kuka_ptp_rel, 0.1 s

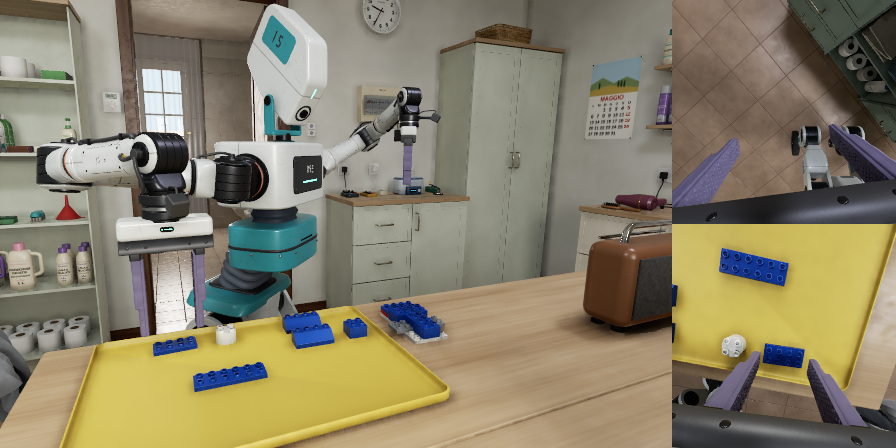R joints 82 134 -75 121 99 -95 35, 141 -558 48, 0 0 -100, -72 -69 0, 68. L joints 132 61 -97 106 -61 112 -121, 368 301 218, 0 -1 -100, 15 -99 1, 128. Torso joints 280. Base. Camera 570 -1047 315, -31 93 -18, 95 31 1

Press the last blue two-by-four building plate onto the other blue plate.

R: PTP_REL {A1 0.00, A2 -0.01, A3 -0.41, A4 0.06, A5 -0.22, A6 0.36, A7 0.02}
